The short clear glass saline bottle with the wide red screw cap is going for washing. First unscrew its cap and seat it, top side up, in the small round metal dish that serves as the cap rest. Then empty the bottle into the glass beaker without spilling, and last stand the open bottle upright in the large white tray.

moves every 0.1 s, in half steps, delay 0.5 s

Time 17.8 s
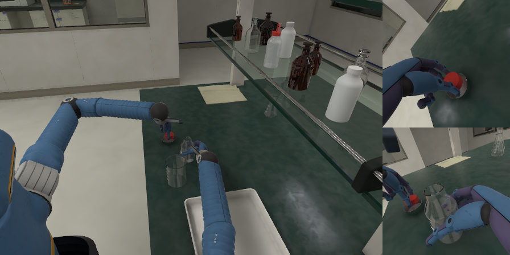C534 R493699490431553549558500582072t514498644i523582643m506587643r489586638e512667321 L467697519500600500502500400037t524461644i527404644m504414642r491477572e348657525

L495504497
L488512496
L488516496
L495512497
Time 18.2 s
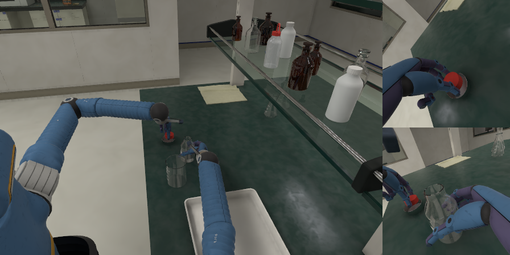C534 R493699490431553549558500582072t514498644i523582643m506587643r489586638e512667321 L467697519500600500503500400037t524461644i527404644m504414642r491477572e348657525

L499506497
hold
hold
hold
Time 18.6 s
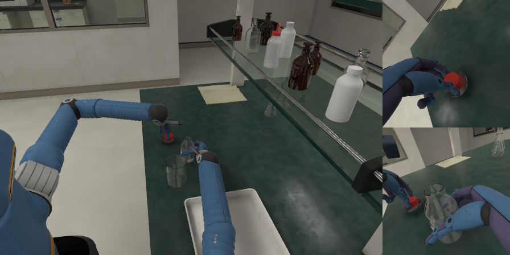C534 R493699490431553549558500582072t514498644i523582643m506587643r489586638e512667321 L466700519500600500503500400037t524461644i527404644m504414642r491477572e346659525

hold
L496496498
hold
L496496498
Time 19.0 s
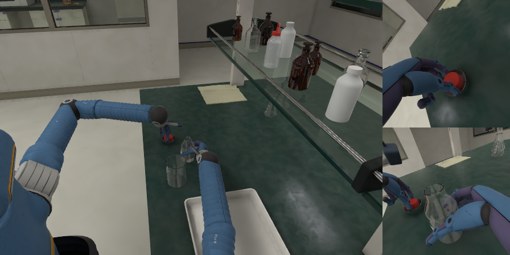C534 R493699490431553549558500582072t514498644i523582643m506587643r489586638e512667321 L466701519500600500503500400037t524461644i527404644m504414642r491477572e346659525

hold
hold
Lt499500500i500494500m500491500
Lt499500500i500491500m499484501
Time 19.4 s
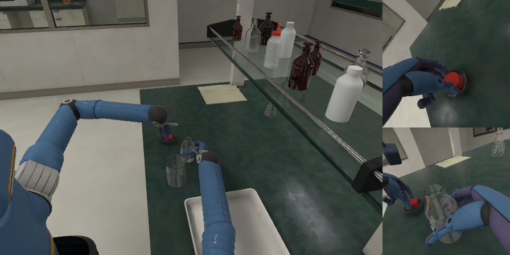C534 R493699490431553549558500582072t514498644i523582643m506587643r489586638e512667321 L466702519500600500503500400037t524461644i527404644m504414642r491477572e346659525

Lt501500500i500490499m499484500
Lt501500500i500493499m499483499
Li498500499m501494499
Li497503499m502500499
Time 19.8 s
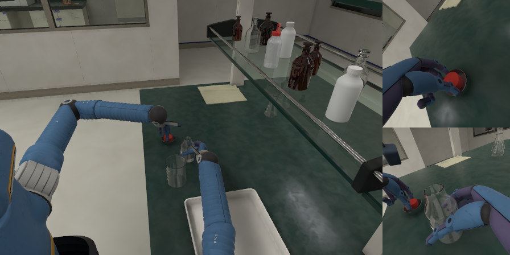C534 R493699490431553549558500582072t514498644i523582643m506587643r489586638e512667321 L465702519500600500503500400041t524461644i528401644m504410643r491477572e346659525

Lm502505500
Li498502499
hold
Lm501500500
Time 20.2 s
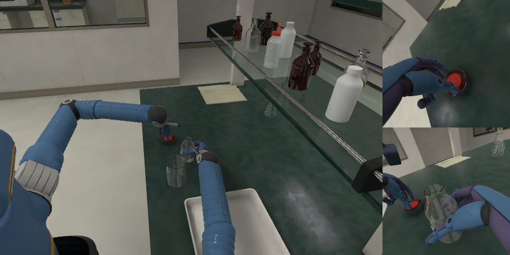C534 R493699490431553549558500582072t514498644i523582643m506587643r489586638e512667321 L465702519500600500503500400053t524461644i526394643m504392642r491477572e346659525

hold
hold
R498490499 L499488497
R499478497 L498476499
R499454493 L496450500504504500500
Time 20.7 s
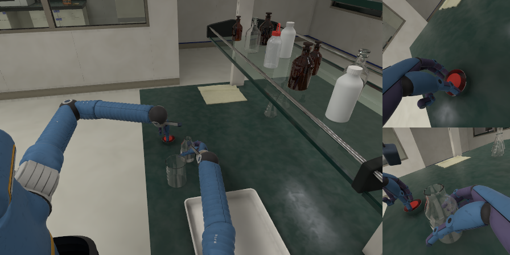C534 R493699490431553549558500582072t514498644i523582643m506587643r489586638e512667321 L465702519500600500503500400049t524461644i524397642m506397642r491477572e346659525

R502428487502498496500e501490507 L494428504508508497500e494490499
R511408474501496489500e506450492 L490416506516514495500
R518404460501496485500t501528503i498478496r501495500e511432479 L486412513522520491500
R526410444503494477500e514436464 L483418516526522489500
R528430436502492470500 L483436516528522489500
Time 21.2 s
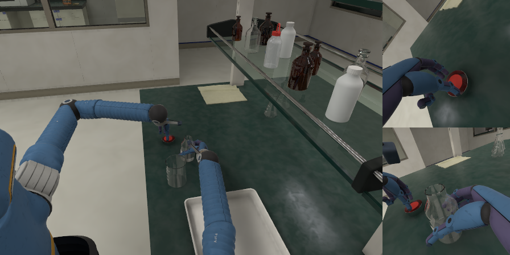C534 R493695490431553549558500582072t514498644i523583643m506587643r489586638e512665321 L465697519500600501502501400049t524461644i524397642m506397642r491477572e346659525

R531450435502490465500 L485448517527524491500
R527466438503490463500 L484452519527524491500
R522482444503488463500 L482458518528524489500
R518486451503488463500e506480467 L481458520529524488500e450554479
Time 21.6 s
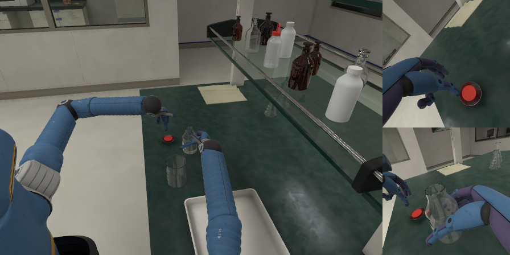C534 R497677482435560547555493583071t515499645i523583643m506588643r489586638e515652314 L464681523507599514490515402049t524461644i524397642m506396642r491477572e341661524

R511492456503490463500 L480462517528524489500
R507496461504490462500 L481464520526524489500
R504500466504488462500 L482466518526524489500
R501502471503488463500 L481466520528524489500
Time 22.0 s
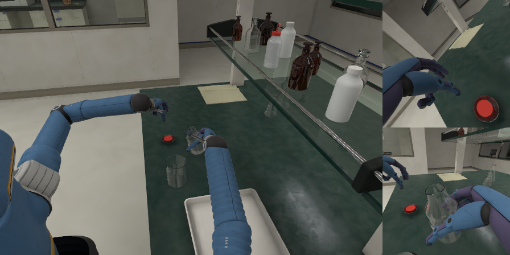C534 R504671470450574544545479587071t515500645i523583643m506588643r489586638e518645302 L461671528517593531475535410049t524461644i524397642m506396642r491477572e332668521

R499502475503490463500e497470492 L481468520528524489500
R495502479501490462500t500528502 L481470520527524487500
R490502484503490463500 L481472520526524489500e450554461
R488506487501490467500 L482474518525522490500
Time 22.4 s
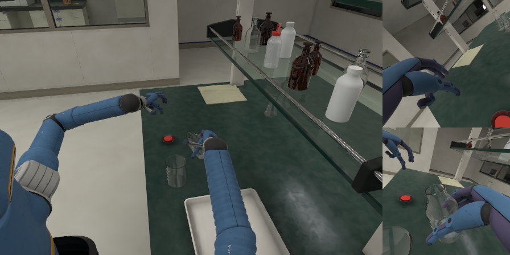C534 R507672461471585543528465589071t515500645i523583643m506588643r489586638e519639295 L458663534532583545463555426049t524461644i524397642m506396642r491477572e321678516

R491504491502492474500 L486480513518516491500
R494500495502496483500 L492486507513510493500
L496490503506506496500
hold
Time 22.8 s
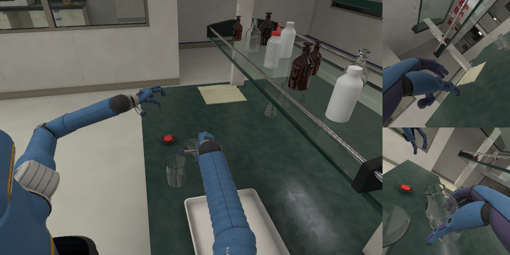C534 R507674458489590543514459590071t515499644i523583643m506588643r489586638e518632291 L455657538545572553457569442049t524461644i524397642m506396642r491477572e310688509

R497494496
hold
L497496496
R497496496501500494500
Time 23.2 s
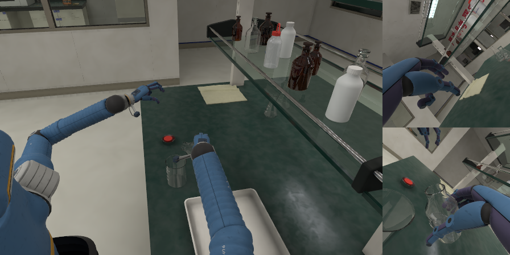C534 R507675457499590543505457590071t515499644i523583643m506588643r489586638e518630291 L454654541552565556455576453049t524461644i524397642m506396642r491477572e306693505

R497496496504500488500e498490508
R496494495506500480500
R496494495507500472500
R493494496508500466500
